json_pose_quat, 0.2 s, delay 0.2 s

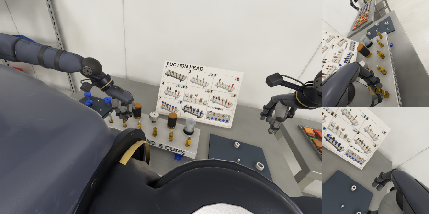R 490 -442 207, 0 0 -100, 100 -2 0, 52, tips 15 13 124, 24 80 126, 6 80 126, -10 40 66, -21 39 60. L 444 75 107, -2 -3 -100, -32 95 -2, 8, tips 15 -34 124, 24 -56 126, 6 -58 125, -10 -43 56, -22 -41 51. Base. Camera 20 -189 489, 81 21 -55, 30 -95 8
{"right": {"position": [0.490, -0.442, 0.207], "rotation": [0.000, 0.715, 0.699, 0.001], "gripper": 0.052, "thumb": [0.015, 0.013, 0.124], "index": [0.024, 0.080, 0.126], "middle": [0.006, 0.080, 0.126], "ring": [-0.010, 0.040, 0.066], "little": [-0.021, 0.039, 0.060]}, "left": {"position": [0.444, 0.075, 0.107], "rotation": [0.010, 0.164, -0.986, 0.012], "gripper": 0.008, "thumb": [0.015, -0.034, 0.124], "index": [0.024, -0.056, 0.126], "middle": [0.006, -0.058, 0.125], "ring": [-0.010, -0.043, 0.056], "little": [-0.022, -0.041, 0.051]}, "base": [0.000, 0.000, 0.000]}

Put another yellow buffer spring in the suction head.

{"right": {"index": [0.024, 0.079, 0.126], "middle": [0.006, 0.079, 0.126], "little": [-0.022, 0.039, 0.059]}, "left": {"position": [0.444, 0.074, 0.088], "rotation": [0.009, 0.164, -0.986, 0.013], "gripper": 0.000, "thumb": [0.016, -0.035, 0.124], "index": [0.024, -0.056, 0.125], "middle": [0.007, -0.058, 0.125], "ring": [-0.010, -0.043, 0.055], "little": [-0.021, -0.041, 0.051]}}
